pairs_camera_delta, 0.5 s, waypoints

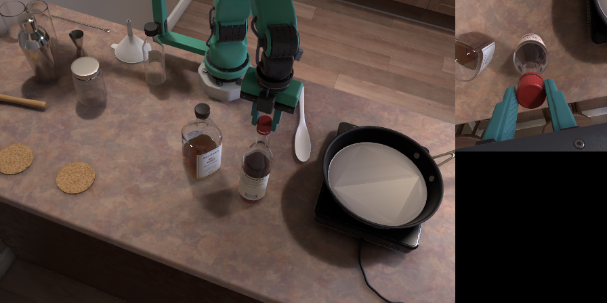R 79 -63 978, -6 58 81, 94 31 -16, 31. Camera 1969, 6 -58 -81

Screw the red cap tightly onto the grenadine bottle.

position x=+0 y=+4 z=+6 rotation rx=-0.4 ry=+5.3 rz=+7.5 grip=-31
